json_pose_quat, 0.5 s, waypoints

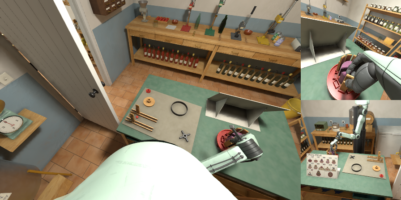R 351 -519 160, 27 4 -96, 21 -98 2, 15, tips 19 38 148, 31 71 150, 8 72 150, -13 51 70. Base. Camera 104 2 895, 59 2 -80, 3 -100 0
{"arm": {"position": [0.351, -0.519, 0.160], "rotation": [0.003, -0.985, -0.107, -0.135], "gripper": 0.015, "thumb": [0.019, 0.038, 0.148], "index": [0.031, 0.071, 0.150], "middle": [0.008, 0.072, 0.150], "ring": [-0.013, 0.051, 0.070]}, "base": [0.000, 0.000, 0.000]}

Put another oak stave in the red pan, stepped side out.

{"arm": {"position": [0.352, -0.516, 0.181], "gripper": 0.019, "index": [0.030, 0.075, 0.150], "middle": [0.008, 0.075, 0.149], "ring": [-0.013, 0.049, 0.079]}}
